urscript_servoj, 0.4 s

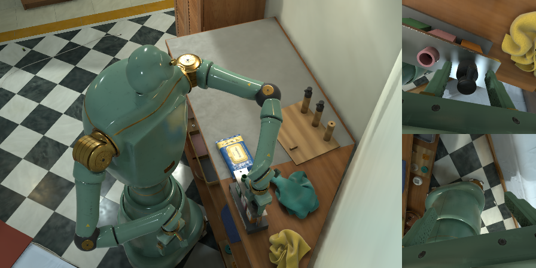R joints 19 36 -53 117 70 -115 96, 301 -170 764, 0 0 -100, 0 -100 0, 110. L joints 99 19 -108 85 119 -87 155, 506 80 946, 0 0 -100, 91 -43 0, 55. Torso joints 352. Base. Camera 873 -654 2423, -39 46 -79, 77 63 -2
servoj([0.3287, 0.6294, -0.9272, 2.0495, 1.2183, -2.0155, 1.6808]) # right
rq_move(0) # right
servoj([1.7200, 0.3322, -1.8815, 1.4832, 2.0817, -1.5243, 2.7127]) # left
rq_move(127) # left
set_torso([0.352])
set_base([0.000, 0.000, 0.0000])

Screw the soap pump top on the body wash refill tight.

servoj([1.7189, 0.3342, -1.8776, 1.4832, 2.0832, -1.5279, 2.6954]) # left
rq_move(206) # left
set_base([0.000, 0.000, -0.0001])
